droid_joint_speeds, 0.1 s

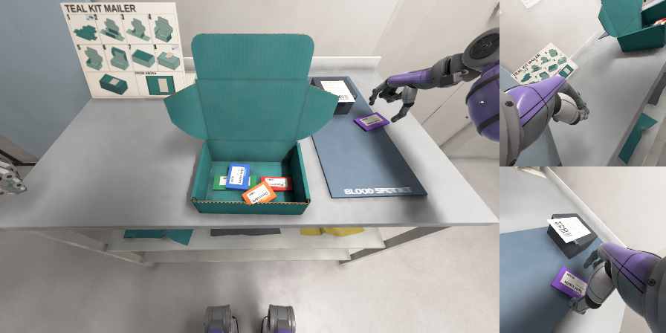R joints 85 49 -27 64 70 -74 -27, 634 -402 887, 0 1 -100, 92 40 0, 47, tips 15 5 122, 15 89 124, 6 44 74, -10 40 66. L joints 4 47 60 112 90 -86 -37, 349 466 914, 16 -7 -98, -88 44 -17, 0, tips 14 -46 123, 21 -51 124, 5 -47 123, -10 -43 56. Torso joints 362. Base. Head 0 54. Camera 179 0 1231, 58 0 -81, 0 -100 0

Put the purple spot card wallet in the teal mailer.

[0.04, -0.12, -0.03, -0.24, -0.03, 0.10, -0.15, 0.51, 0.000, 0.000, 0.000, 0.000, 0.000, 0.000, 0.000, 0.000, 0.000, 0.000, 0.000, 0.000, 0.00, 0.00, 0.01, 0.01, 0.00, 0.00, 0.00, 1.00, 0.000, 0.000, 0.000, 0.000, 0.000, 0.000, 0.000, 0.000, 0.000, 0.000, 0.000, 0.000, 0.000, 0.000, 0.000, 0.00, 0.00, 0.00]
